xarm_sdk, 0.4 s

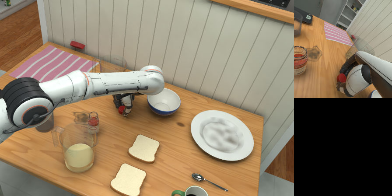R 355 -664 26, 0 1 -100, 99 11 0, 32, tips 22 39 177, 30 92 178, 6 93 178, -18 88 173, -40 91 155. Camera -394 -322 873, 63 -38 -68, -40 -91 14
arm.set_servo_cartesian([354.6, -664.0, 25.9, 179.9, -0.3, 96.2])
arm.set_gripper_position(201)
arm.move_thumb(21.7, 38.9, 176.6)
arm.move_index(29.9, 92.3, 177.6)
arm.move_middle(5.6, 92.6, 178.1)
arm.move_ring(-17.6, 88.1, 172.8)
arm.move_little(-39.6, 90.8, 155.1)

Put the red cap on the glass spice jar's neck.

arm.set_servo_cartesian([344.4, -640.7, 81.4, 179.8, -0.1, 106.7])
arm.set_gripper_position(104)
arm.move_thumb(22.0, 48.0, 174.1)
arm.move_index(29.9, 88.6, 176.7)
arm.move_middle(5.7, 89.1, 177.4)
arm.move_ring(-17.6, 87.9, 172.8)
arm.move_little(-39.5, 90.6, 155.2)
